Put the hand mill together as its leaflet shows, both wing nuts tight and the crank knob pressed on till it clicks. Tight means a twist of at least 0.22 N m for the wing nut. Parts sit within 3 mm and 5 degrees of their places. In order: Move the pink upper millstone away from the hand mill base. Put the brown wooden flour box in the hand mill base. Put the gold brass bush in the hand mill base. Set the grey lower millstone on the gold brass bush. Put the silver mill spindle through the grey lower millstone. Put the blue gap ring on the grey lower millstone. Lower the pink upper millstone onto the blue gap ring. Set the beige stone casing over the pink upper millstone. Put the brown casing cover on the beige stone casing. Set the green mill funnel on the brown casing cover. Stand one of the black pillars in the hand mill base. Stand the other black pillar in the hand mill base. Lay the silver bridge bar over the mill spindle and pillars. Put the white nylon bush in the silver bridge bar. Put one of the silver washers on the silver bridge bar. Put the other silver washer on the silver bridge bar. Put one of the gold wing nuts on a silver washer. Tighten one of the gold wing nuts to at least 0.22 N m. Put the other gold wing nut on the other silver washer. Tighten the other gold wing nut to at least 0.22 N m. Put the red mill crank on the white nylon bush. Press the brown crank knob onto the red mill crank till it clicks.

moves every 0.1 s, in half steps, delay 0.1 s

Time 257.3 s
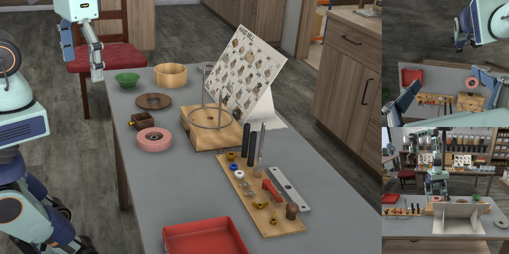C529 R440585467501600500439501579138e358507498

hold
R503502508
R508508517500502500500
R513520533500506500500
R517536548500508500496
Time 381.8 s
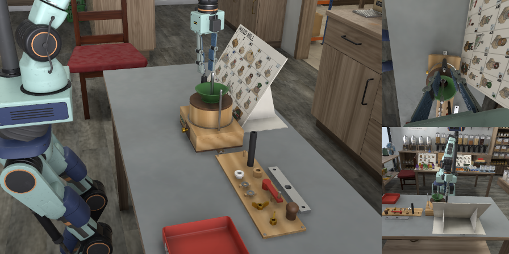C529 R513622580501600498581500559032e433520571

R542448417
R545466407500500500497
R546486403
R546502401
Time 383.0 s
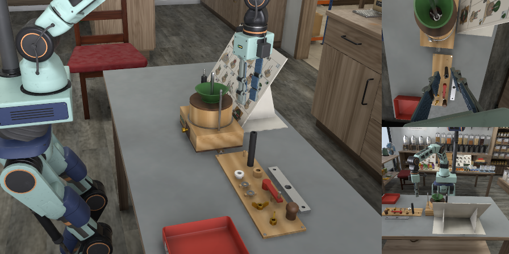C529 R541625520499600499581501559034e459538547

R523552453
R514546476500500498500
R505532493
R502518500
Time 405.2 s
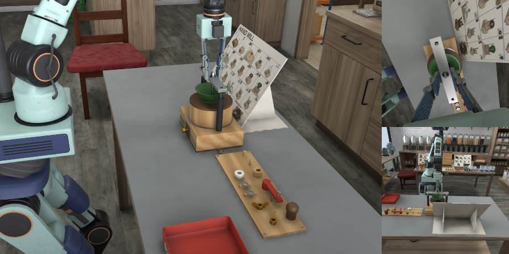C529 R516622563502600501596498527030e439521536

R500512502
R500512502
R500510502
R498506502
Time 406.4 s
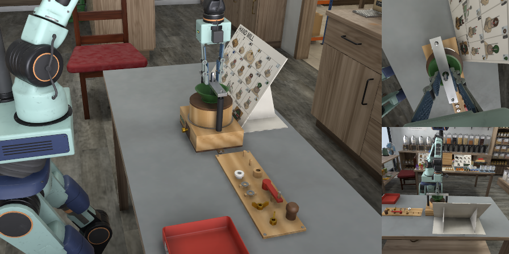C529 R516626563502600501596498527030e440522537

hold
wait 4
R498498500
hold
R500500500
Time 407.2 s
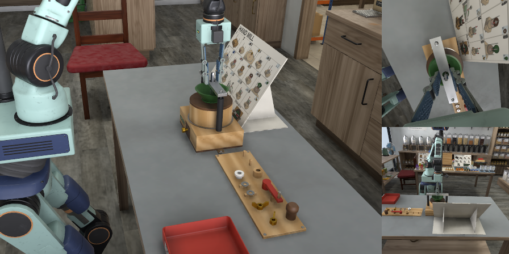C529 R516626563502600501596498527030e439522537

R500502502
R500504502
hold
R500508500
R500510502
R500500500
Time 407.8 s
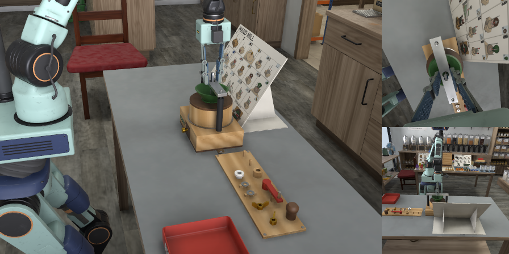C529 R516626563502600501596498527030e440522537

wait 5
R500500502
R500502502
hold
R500504502
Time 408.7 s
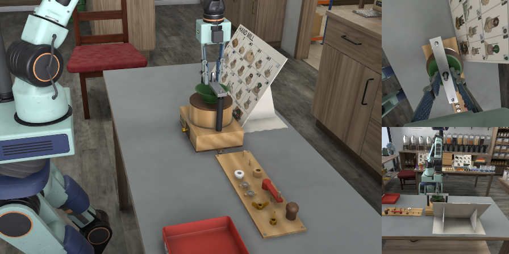C529 R516626563502600501596498527030e440522537

hold
hold
R500504500
R498504502
R500504504
hold
R502504502
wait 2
R502504500
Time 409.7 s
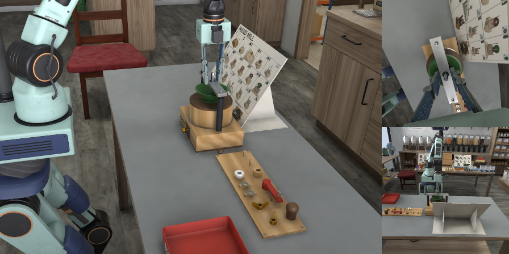C529 R516626563502600501596498527030e440522537

hold
R500504498
R498504498
R498504500
hold
R496504500
R496506502
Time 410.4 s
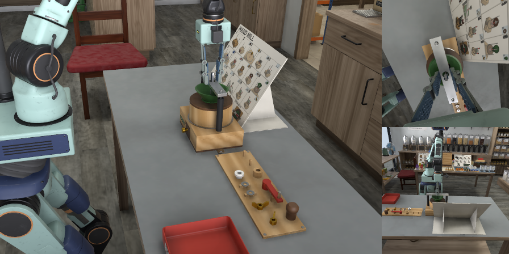C529 R516626563502600501596497527030e439522537

R498504504
hold
R499506506
R501506508
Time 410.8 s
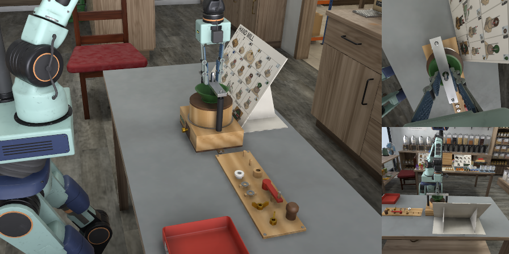C529 R516626563502600501596498527030e439522537

R503504508
hold
R505504510502500500500
R507504507
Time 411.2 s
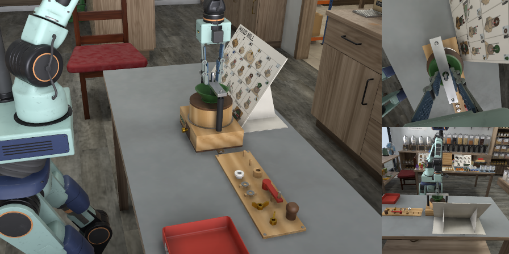C529 R516626563502600500596498527030e440522537

hold
R504504504
R502504502
R502504500
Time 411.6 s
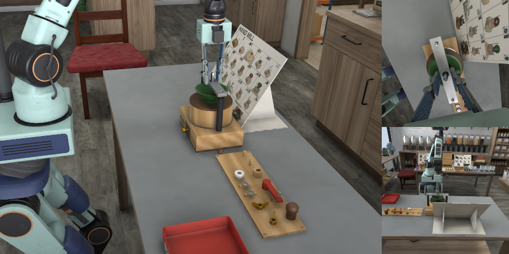C529 R517626563501600500596499527030e440523537

R500504500
R500502498
R500504498502502500500
hold
